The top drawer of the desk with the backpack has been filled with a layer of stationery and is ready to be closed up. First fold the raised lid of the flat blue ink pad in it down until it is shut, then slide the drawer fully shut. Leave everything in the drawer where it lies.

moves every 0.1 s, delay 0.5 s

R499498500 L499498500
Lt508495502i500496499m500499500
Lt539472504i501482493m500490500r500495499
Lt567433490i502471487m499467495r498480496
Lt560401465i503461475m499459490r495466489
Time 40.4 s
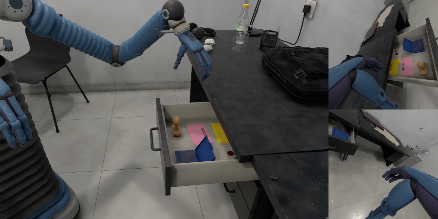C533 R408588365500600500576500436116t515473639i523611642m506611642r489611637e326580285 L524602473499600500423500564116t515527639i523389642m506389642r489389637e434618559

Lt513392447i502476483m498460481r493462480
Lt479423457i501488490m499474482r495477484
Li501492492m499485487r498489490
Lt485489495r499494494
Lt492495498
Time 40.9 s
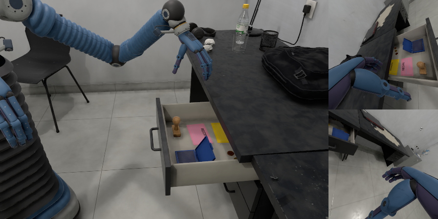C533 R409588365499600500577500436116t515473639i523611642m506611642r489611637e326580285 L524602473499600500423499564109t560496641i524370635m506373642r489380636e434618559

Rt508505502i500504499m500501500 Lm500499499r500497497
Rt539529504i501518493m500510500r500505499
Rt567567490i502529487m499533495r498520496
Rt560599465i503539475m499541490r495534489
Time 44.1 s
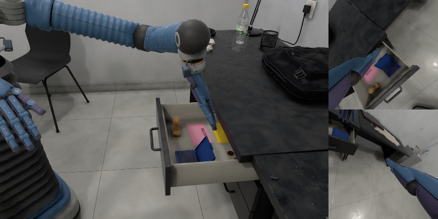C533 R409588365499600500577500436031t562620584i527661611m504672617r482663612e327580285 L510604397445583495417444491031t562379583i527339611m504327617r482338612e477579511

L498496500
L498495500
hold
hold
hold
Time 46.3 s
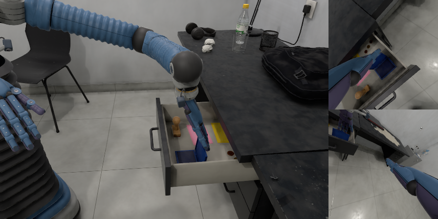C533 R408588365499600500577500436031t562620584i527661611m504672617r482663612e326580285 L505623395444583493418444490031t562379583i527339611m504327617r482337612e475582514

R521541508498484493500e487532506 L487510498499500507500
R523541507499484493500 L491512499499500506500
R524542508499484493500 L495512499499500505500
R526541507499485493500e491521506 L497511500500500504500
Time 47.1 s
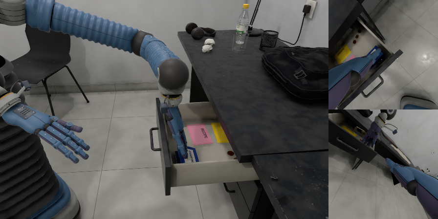C533 R424617371513599495594486469031t562620584i527661611m504672617r482663612e320584283 L490627393434575492426433491031t562379583i527339611m504327617r482337612e474587514

R529539511501487492500e505521513 L499450513501500494500
R528537516501490492500 L499447517501500493500e508469512
R527536520501494493500 L499445518501500493500e509462515
R525536525501497493500 L500445519501500493500e508458516
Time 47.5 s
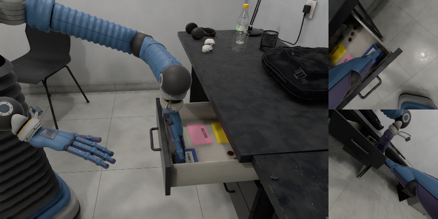C533 R436634375523597497597476490031t562620584i527661611m504672617r482663612e318592286 L489629393431572492429431491031t562379583i527339611m504327617r482337612e473588514

R522533527501499493500 L500449517501501493500e506462513
R513519519 L499467510
R504507507 L498487503
hold
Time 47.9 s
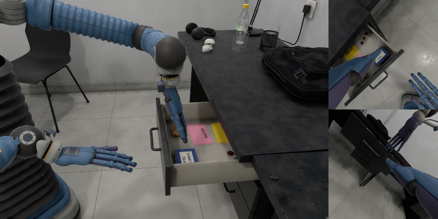C533 R449651380533595502594467508031t562620584i527661611m504672617r482663612e320599291 L490610398437577493423437491031t562379583i527339611m504327617r482337612e476578518

hold
hold
hold
L499498500
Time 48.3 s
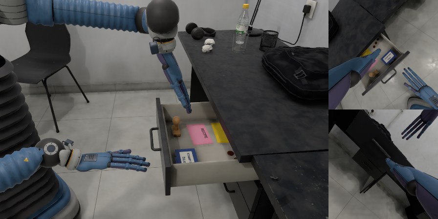C533 R458664390539592504591460510031t562620584i527661611m504672617r482663612e325612301 L490592404445583494418444491031t562379583i527339611m504327617r482337612e478564524

R499496500
hold
hold
hold
R515499501
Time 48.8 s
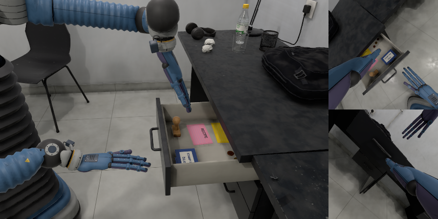C533 R459664390540592504591460510031t562620584i527661611m504672617r482663612e325613302 L490591405444583494418444490031t562379583i527339611m504327617r482337612e478564524

R530499503
R533498504e527495514
R528497502500500499500
R530496502
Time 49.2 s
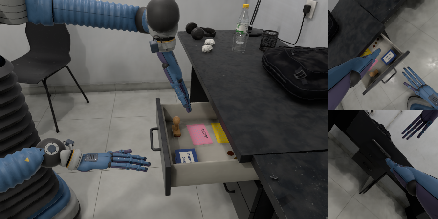C533 R459663390540592504591460510031t562620584i527661611m504672617r482663612e325613301 L490591405444583494418444491031t562379583i527339611m504327617r482337612e478564524

R537498505e532494517
R546498506
R552498506m500503497
R555497505m500503497e544486530
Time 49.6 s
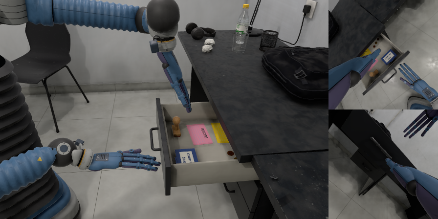C533 R468664391540592504591460510031t562620584i527661611m504672617r482663612e332612305 L491592405444583494418444491031t562379583i527339611m504327617r482337612e478564524

R554497505m500503497
R554497505m500502497
R554498505m500503496
R554497505m500503496e543481542
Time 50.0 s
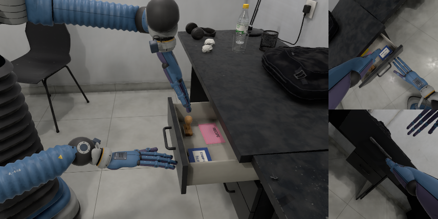C533 R484664392541591504591459510030t562620584i527661611m504671619r482663612e344609312 L490592405444583494418444490031t562379583i527339611m504327617r482337612e478564524

R552497505
R546496504
R539497504
R532497503
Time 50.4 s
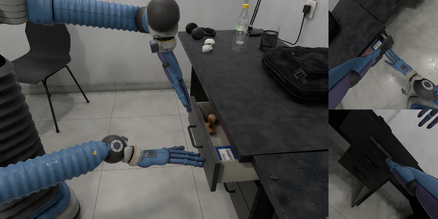C533 R507664395540592504591460510031t562620584i527661611m504672618r482663612e361604324 L490591405444583494418444491031t562379583i527339611m504327617r482337612e478563524

R527496503
R521496502
R515496502
R507497501
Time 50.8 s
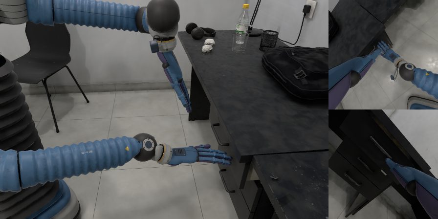C533 R529664397540592504591460510031t562620584i527661611m505672617r482663612e377595341 L491591405444583494418444491031t562379583i527339611m504327617r482337612e478563524

Rm499503497
R499500501m500499501
Rm501498502
R498499502
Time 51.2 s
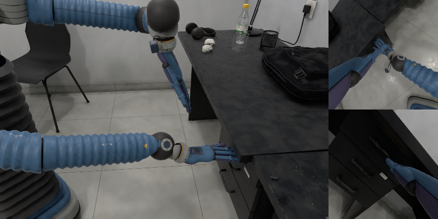C533 R542664398540592504591460510031t562620584i527661611m504672618r482663612e386590355 L490591405444583494418444491031t562379583i527339611m504327617r482337612e478563524

Rm500499501
hold
R496500501
R495499501
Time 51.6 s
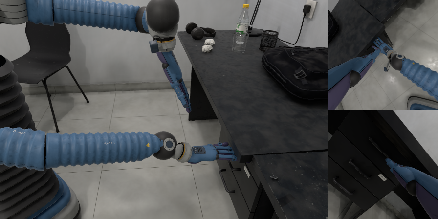C533 R543663398542591504590458510032t562620584i527661611m504674616r482663612e387590356 L490591405444583494418444491031t562379583i527339611m504327617r482337612e478563524

R490498501
R471497498
R451497495
R441494493e462521447
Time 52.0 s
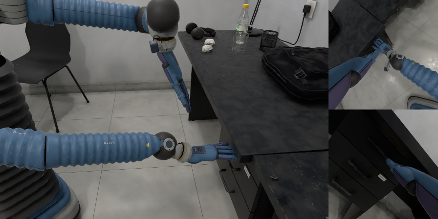C533 R544663398543590504590457510031t562620584i527661611m504672617r482663612e387591357 L490591405444583494418444491031t562379583i527339611m504327617r482337612e478563524

R440493495
R441494494
R447496495e466513466
R468496497
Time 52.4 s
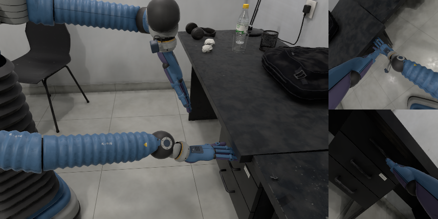C533 R539663398541591504591459510031t562620584i527661611m504672618r482663612e384592350 L491591405444583494418444491031t562379583i527339611m504327617r482337612e478563524

hold
hold
L499498501
hold
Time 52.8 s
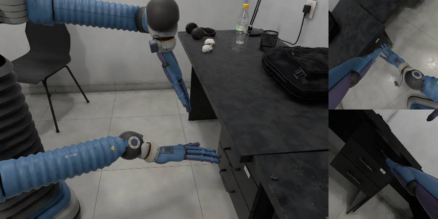C533 R514661395541591504591459510031t562620584i527661611m504672618r482663612e366601329 L490591405444583494418444491031t562379583i527339611m504327617r482337612e478563524

L498498500
R498498500
L499498499
hold
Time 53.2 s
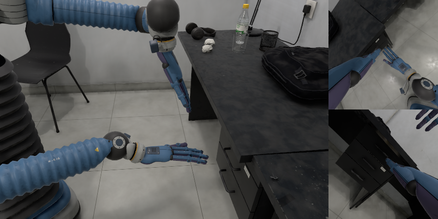C533 R507661395541591504591459510031t562620584i527661611m504672618r482663612e361603323 L490591405444583494418444491031t562379583i527339611m504327617r482337612e478563524

hold
hold
hold
hold
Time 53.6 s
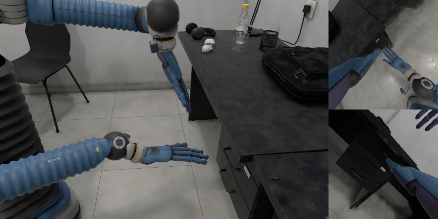C533 R506660394540591504591459510031t562620584i527661611m504672618r482663612e361603323 L490591405444583494418444491031t562379583i527339611m504327617r482337612e478563524

hold
hold
hold
hold
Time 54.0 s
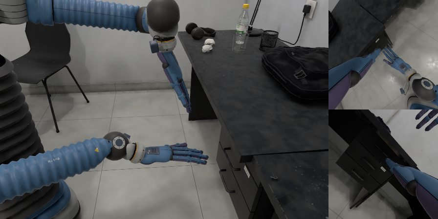C533 R506661394540591504591459510031t562620584i527661611m504672618r482663612e361603323 L490591404444583494418444491031t562379583i527339611m504327617r482337612e478563524

hold
hold
hold
hold
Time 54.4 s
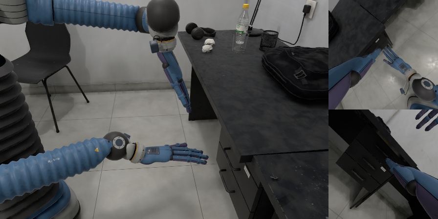C533 R506661394540591504591459510031t562620584i527661611m504672618r482663612e361603323 L490591405444583494418444491031t562379583i527339611m504327617r482337612e478563524

done
